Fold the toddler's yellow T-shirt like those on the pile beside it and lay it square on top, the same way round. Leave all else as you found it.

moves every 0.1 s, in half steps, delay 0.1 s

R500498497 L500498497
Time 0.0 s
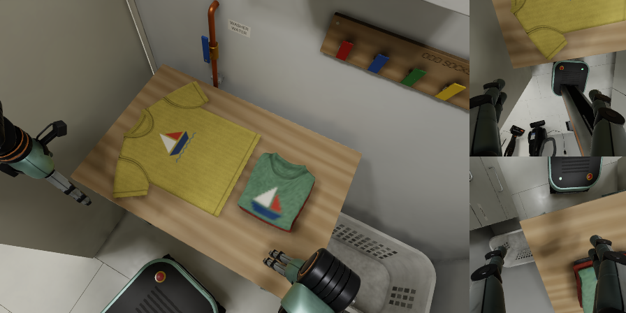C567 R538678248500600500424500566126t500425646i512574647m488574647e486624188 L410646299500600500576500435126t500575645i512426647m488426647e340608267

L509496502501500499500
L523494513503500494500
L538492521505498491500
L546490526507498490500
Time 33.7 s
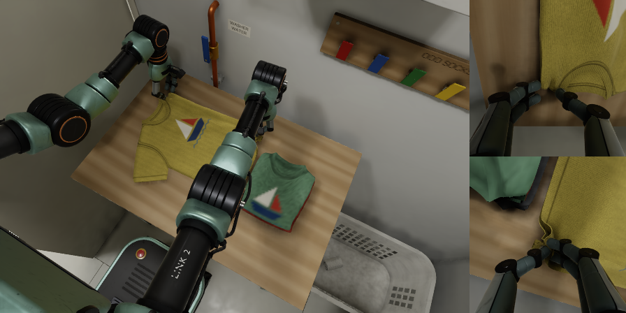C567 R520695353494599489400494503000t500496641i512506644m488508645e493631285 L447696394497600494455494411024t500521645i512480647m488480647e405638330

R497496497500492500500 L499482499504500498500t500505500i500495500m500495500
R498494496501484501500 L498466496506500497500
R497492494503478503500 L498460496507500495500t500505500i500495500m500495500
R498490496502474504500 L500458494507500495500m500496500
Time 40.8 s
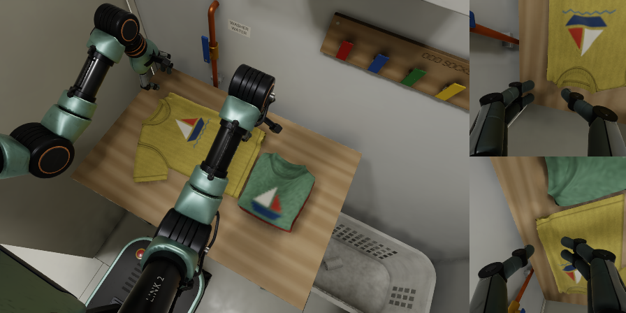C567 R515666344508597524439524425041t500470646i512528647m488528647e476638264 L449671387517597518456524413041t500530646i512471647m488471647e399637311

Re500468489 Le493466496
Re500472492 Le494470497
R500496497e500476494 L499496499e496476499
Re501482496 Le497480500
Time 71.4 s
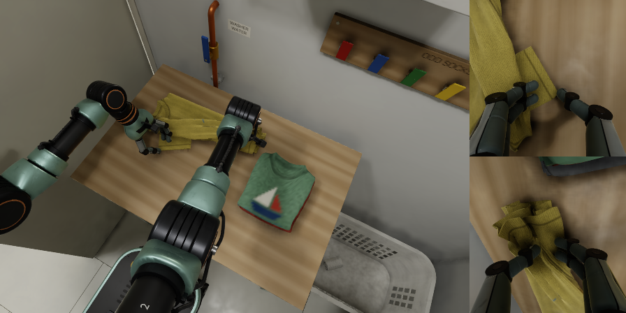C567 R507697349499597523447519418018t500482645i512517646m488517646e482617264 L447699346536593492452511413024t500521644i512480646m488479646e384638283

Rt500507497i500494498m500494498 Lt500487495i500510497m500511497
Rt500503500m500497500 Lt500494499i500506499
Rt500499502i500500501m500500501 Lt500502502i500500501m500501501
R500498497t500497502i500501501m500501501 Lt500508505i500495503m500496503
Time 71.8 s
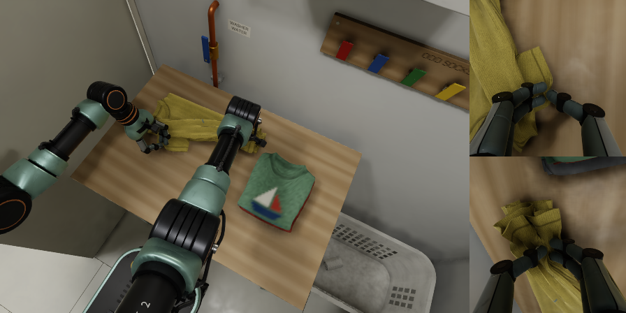C567 R507697349499597523447519418003t500490642i512511644m488511645e481617264 L447699346536593492452511413000t500506640i512492643m488490643e384639282

Rm500501501 Lm500495503
Rt500497501i500501501m500502501 Lt500506503i500495502
Rt500497501i500503501m500503501 Lt500505502i500496501m500495502
Rt500499501i500501501m500501501 Lt500503501i500498501m500496502
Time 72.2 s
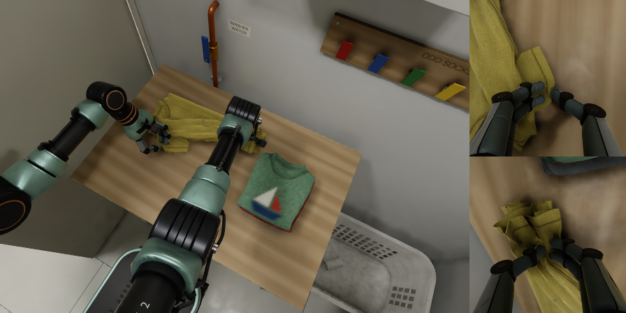C567 R507697349499597523447519418008t500487644i512512646m488512646e482617264 L447699346536593492452511413010t500514644i512486646m488488644e384638282

R499500499t500503499i500498499m500498499 Lt500503502m500496503
Rt500507497i500495498m500494498 Lt500499500i500501500m500498501
Rt500507497i500495498m500494498 Lt500495499i500504499m500502500
Rt500504499i500497499m500496499 Lt500492497i500507498m500504499
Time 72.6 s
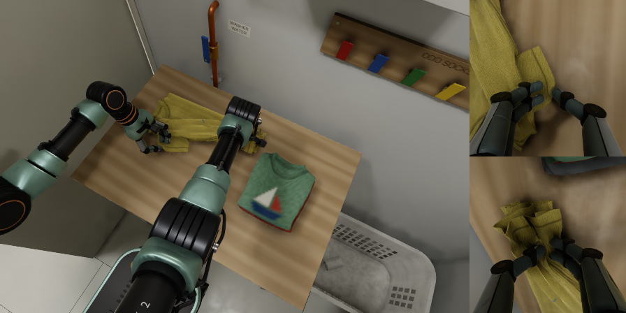C567 R507697350499597523447519418003t500490643i512510645m488510645e482616264 L447699346536593492452512413011t500515645i512485646m488487645e384638282

Rt500506498i500495499m500495499 Lt500489496i500509497m500508498
Rt500507497i500494498m500495498 Lt500490496i500509497m500508498
R500498497t500510495i500491497m500492497 L498502496t500488494i500510496m500511496
Rt500508497 Lt500491496m500509497
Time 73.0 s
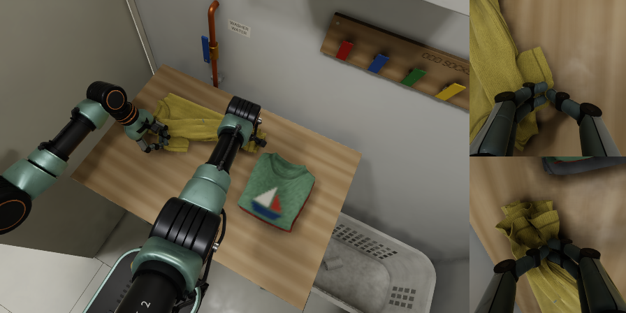C567 R507697350499597523447519418000t500495642i512506644m488507644e482616264 L447699346536593492452512413000t500505642i512494643m488492644e384638282

R500498497t500511495i500492497m500490496 Lt500488495i500508497m500512496
Lt500489495
R499500499t500518490i500488494m500483492 Lt500483489i500511495m500518492
Rt500519488i500486493m500481491 Lt500481488i500512495m500520491
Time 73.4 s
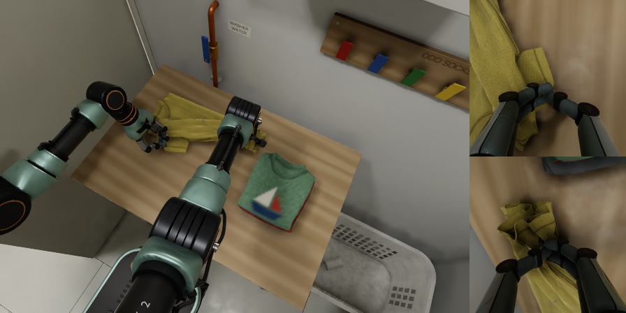C567 R507698350499597523447519418000t500497641i512503643m488507645e482616264 L447699346536593492452512413000t500503642i512499642m488492645e384639282

Rt500519488m500481490 L500504497t500480487i500512494
R500498497i500486493m500481490
R498494493t500519488m500481490 L497500494499500499500m500520490
R497484486499502501500 L495496490497500497500
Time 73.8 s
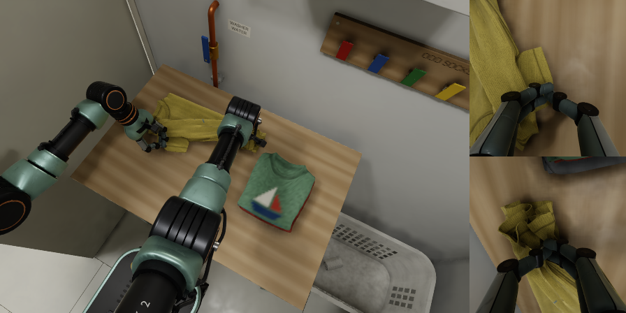C567 R507698350499597524447519418000t500498641i512502643m488506645e482616264 L447699346536593492452512413000t500503642i512501642m488492645e384639282

R491478481496502502500i500486493 L494492489497500497500
R491474478494502503500m500480490 L492488488498500496500
R491472478t500518488 L492484488497500494500
R492472479497502503500i500485492 L492486488497500494500
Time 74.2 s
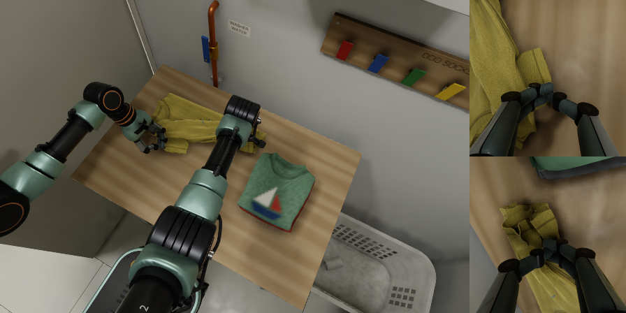C567 R506694346498598521446516418000t500499641i512501643m488505645e479622260 L446697344539592491452512413000t500503642i512501642m488492645e382640280

R494480483497502503500 L495488490
Rt500519488
Rm500481489
hold
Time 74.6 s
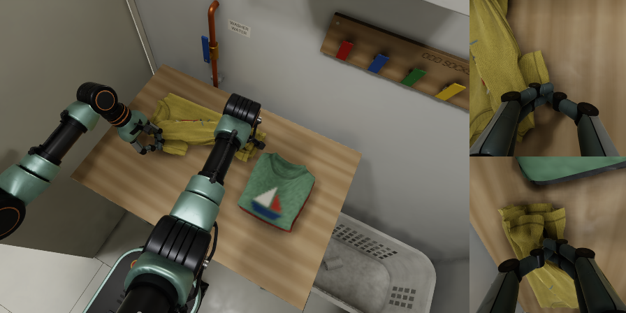C567 R505690344496598520444514418000t500500641i512501643m488505645e478623258 L445696342540591490452511413000t500503642i512501642m488492645e381640279

Rm500480489
hold
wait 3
R495496487499498501500 L497498492499502499500
R492494479497498503500 L492496485
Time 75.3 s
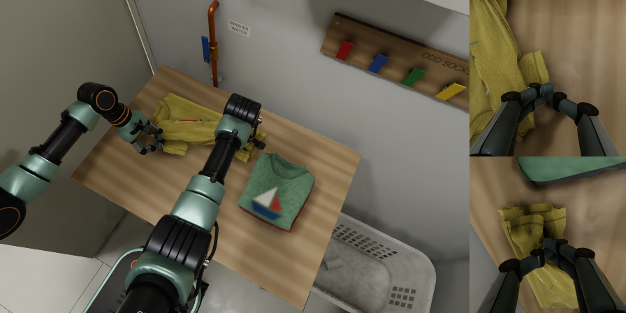C567 R505691344496598520445514418000t500500641i512501643m488504646e478624258 L445696342540591490452511413000t500503642i512501642m488492645e381640279

R490494472499498504500 L488494481499500499500
R492494473499500504500 L488494481500500497500
R492496473499500504500 L489494479500500497500
R492496476499498504500i500484492 L491496481499500499500
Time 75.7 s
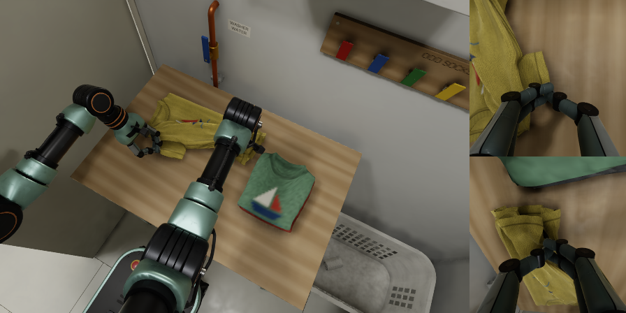C567 R503689338493598518445512417000t500500641i512501643m488504646e476627254 L442695338542590489452511413000t500503642i512501642m488492645e379642276

R489498474499498504500 L491496481497500497500
R490496475500498506500 L489496482
R490496475 L488494481499500499500
R492494476499500504500 L489494482499500499500
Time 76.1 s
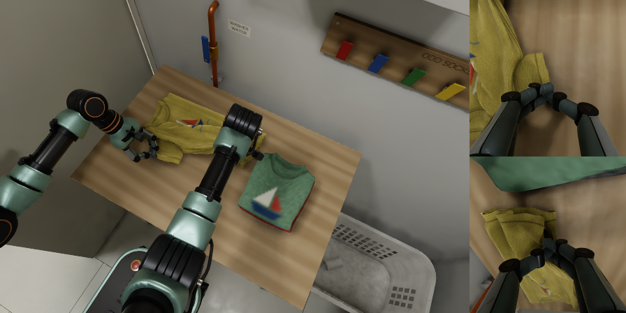C567 R501689334490598518446510417000t500500641i512501644m488504646e475631250 L441694335543589487452511413000t500503642i512501642m488492645e377643272

R490496475497500506500 L491496481
R490496475 L489496482499500499500
R492500476500498503500 L491498481
R492504479500498503500 L491500483499502499500
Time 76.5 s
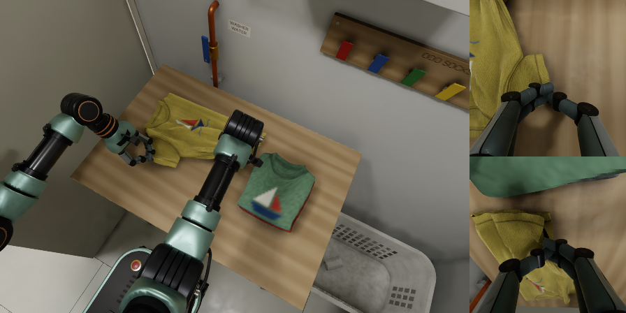C567 R499689329487598517446507416000t500500641i512501644m488504646e473633246 L439694332544589487452510413000t500503642i512501642m488492645e375643269

R492506479499500501500 L492502485
R493506480 L491504486
R492504482499502501500 L492502485
R492504479 L492502485
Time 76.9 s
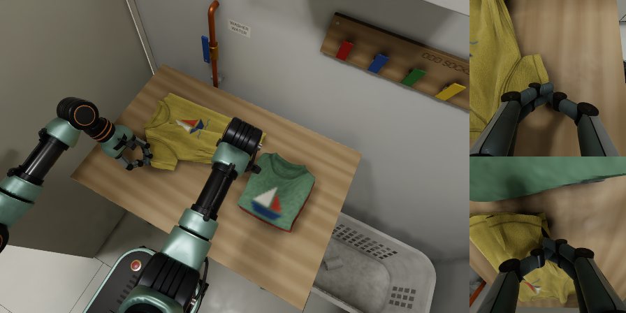C567 R498690325486598516446506416000t500500641i512501644m488504646e472635243 L437695329544589486452510413000t500503642i512501642m488492645e373644267

R492504479 L492502485500500497500
R492508479499500501500 L492502485
R492506482 L491502486
R492506482 L492502485
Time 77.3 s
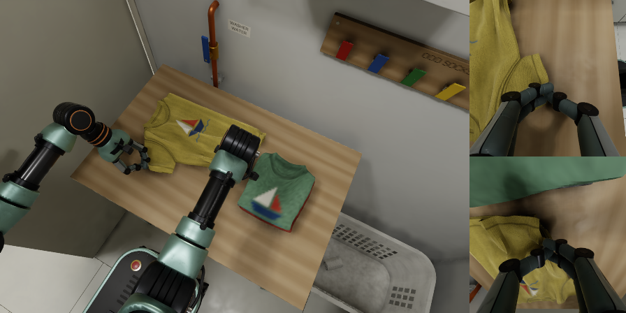C567 R496692322485598516445505417000t500500641i512501644m488504646e470637240 L436695326545588486452510413000t500503642i512501642m488492645e371644264

R493506480499500501500 L492502485
R493504480 L492502485
R492504479499502501500 L492502485
R492504479 L492502485
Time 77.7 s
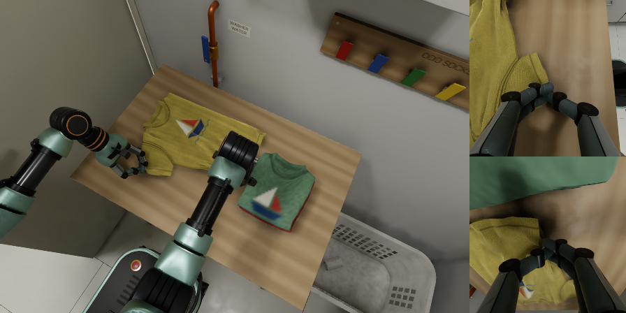C567 R495693318484598515445504417000t500500641i512501644m488504646e469638237 L434696323545588486452510413000t500503642i512501642m488492645e370644261

R493506480 L494500486
R493506480499500501500 L494502486
R495502487 L495500490
hold
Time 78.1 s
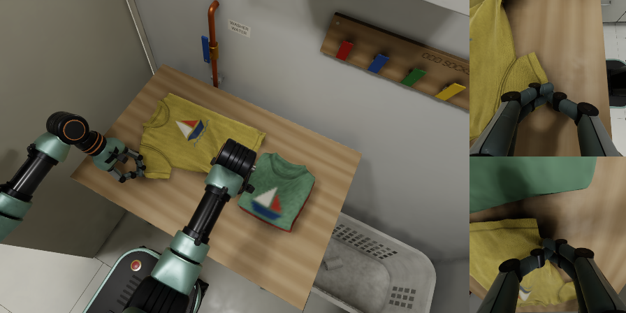C567 R493695314483598515444503417000t500500641i512501644m488504646e467639234 L433697320545588486452510413000t500503642i512501642m488492645e369644258

L499498499
hold
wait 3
R498498496t500512493i500491495m500486493 Lt500487493i500505498m500515494
Rt500498500i500503500m500499498 Lt500500499i500495502m500504499
